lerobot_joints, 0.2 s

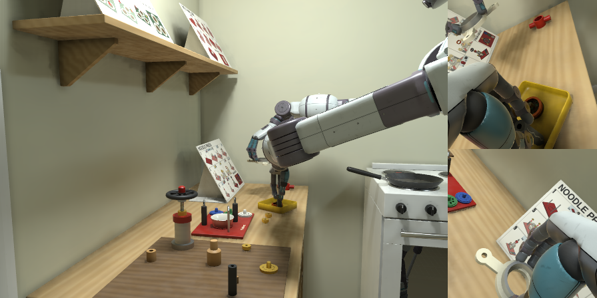R joints 79 67 -62 66 104 -59 -43, 762 -620 205, 0 0 -100, 84 54 0, 54, tips 22 19 153, 33 91 154, 9 95 154. L joints 84 -8 -92 70 52 -50 29, 632 -423 74, 0 0 -100, -54 84 0, 9, tips 21 -42 153, 34 -70 155, 8 -71 155. Torso joints 524. Base. Camera 281 1089 457, 37 -92 -12, -93 -37 -1
{"right_j1.pos": 78.6, "right_j2.pos": 67.1, "right_j3.pos": -61.8, "right_j4.pos": 66.3, "right_j5.pos": 103.9, "right_j6.pos": -58.7, "right_j7.pos": -43.3, "right_grip.pos": 45, "right_thumb_x.pos": 21.5, "right_thumb_y.pos": 19.3, "right_thumb_z.pos": 153.4, "right_index_x.pos": 33.2, "right_index_y.pos": 91.4, "right_index_z.pos": 154.3, "right_middle_x.pos": 8.6, "right_middle_y.pos": 95.3, "right_middle_z.pos": 154.5, "left_j1.pos": 84.1, "left_j2.pos": -7.9, "left_j3.pos": -91.8, "left_j4.pos": 69.8, "left_j5.pos": 51.6, "left_j6.pos": -50.1, "left_j7.pos": 29.0, "left_grip.pos": 7, "left_thumb_x.pos": 21.1, "left_thumb_y.pos": -41.5, "left_thumb_z.pos": 153.1, "left_index_x.pos": 33.9, "left_index_y.pos": -70.4, "left_index_z.pos": 154.5, "left_middle_x.pos": 8.4, "left_middle_y.pos": -71.1, "left_middle_z.pos": 155.0, "t1.pos": 523.9, "forward.pos": 0.0, "left.pos": 0.0, "turn_left.pos": 0.0}

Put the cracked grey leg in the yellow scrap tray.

{"right_j1.pos": 78.6, "right_j2.pos": 67.1, "right_j3.pos": -61.8, "right_j4.pos": 66.4, "right_j5.pos": 103.8, "right_j6.pos": -58.8, "right_j7.pos": -43.2, "right_grip.pos": 33, "right_thumb_x.pos": 22.8, "right_thumb_y.pos": 37.2, "right_thumb_z.pos": 151.3, "right_index_x.pos": 32.5, "right_index_y.pos": 83.5, "right_index_z.pos": 153.7, "right_middle_x.pos": 8.8, "right_middle_y.pos": 84.9, "right_middle_z.pos": 151.6, "left_j1.pos": 84.0, "left_j2.pos": -7.9, "left_j3.pos": -91.8, "left_j4.pos": 69.8, "left_j5.pos": 51.5, "left_j6.pos": -49.9, "left_j7.pos": 29.0, "left_grip.pos": 0, "left_thumb_x.pos": 20.9, "left_thumb_y.pos": -55.5, "left_thumb_z.pos": 149.1, "left_index_x.pos": 32.3, "left_index_y.pos": -64.3, "left_index_z.pos": 152.8, "left_middle_x.pos": 8.0, "left_middle_y.pos": -62.3, "left_middle_z.pos": 151.0, "t1.pos": 524.0, "forward.pos": 0.1, "left.pos": 0.0, "turn_left.pos": 0.0}
